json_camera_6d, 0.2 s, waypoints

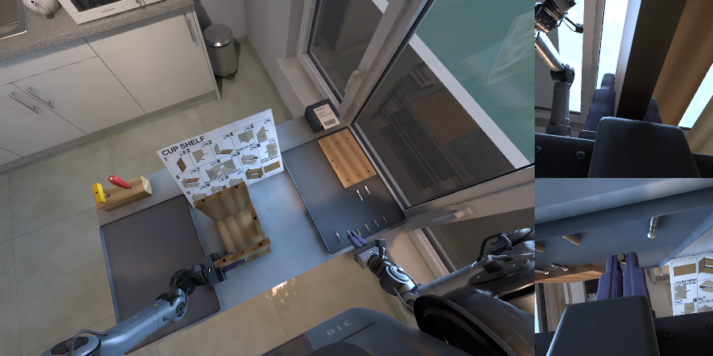R 326 224 884, -32 -45 84, -91 38 -15, 6. L -90 270 789, 92 -39 11, -40 -87 30, 20. Base. Camera 960, 0 -33 -94
{"right": {"position": [0.326, 0.224, 0.884], "rotation": [0.249, 0.811, 0.529, -0.914, 0.377, -0.147], "gripper": 0.006}, "left": {"position": [-0.090, 0.270, 0.789], "rotation": [0.022, 0.317, 0.948, -0.402, -0.865, 0.299], "gripper": 0.020}, "base": [0.000, 0.000, 0.000]}

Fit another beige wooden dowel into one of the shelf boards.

{"right": {"position": [0.303, 0.194, 0.878], "rotation": [0.180, 0.831, 0.527, -0.921, 0.330, -0.206], "gripper": 0.004}, "left": {"position": [-0.090, 0.270, 0.788], "rotation": [0.015, 0.320, 0.947, -0.402, -0.866, 0.299], "gripper": 0.000}, "base": [0.000, 0.000, 0.000]}
